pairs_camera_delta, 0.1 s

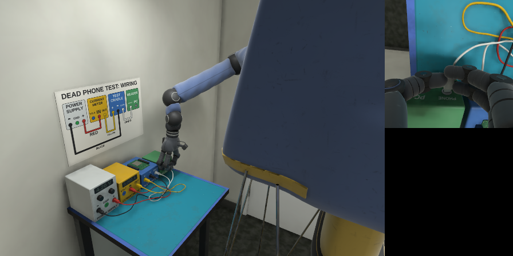R -117 202 1182, -12 93 34, -49 24 -84, 1, tips 0 -14 158, 15 2 157, -15 17 163. Camera 660, 1 -93 -35

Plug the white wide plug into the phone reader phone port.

position x=-2 y=-1 z=+2 grip=-1 thumb thumb_x=+0 thumb_y=+8 thumb_z=-5 index index_x=+0 index_y=+0 index_z=+0 middle middle_x=+0 middle_y=-13 middle_z=-8
